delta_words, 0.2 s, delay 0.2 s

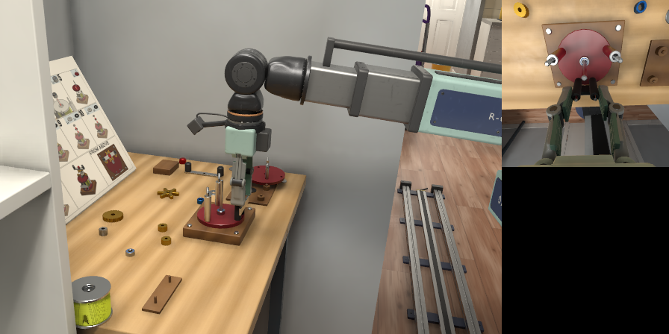R 0 387 857, 0 100 0, 24 0 97, 38. Base. Camera 466, 2 36 93, 100 -4 0

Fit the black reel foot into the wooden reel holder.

R open 15 B500500500
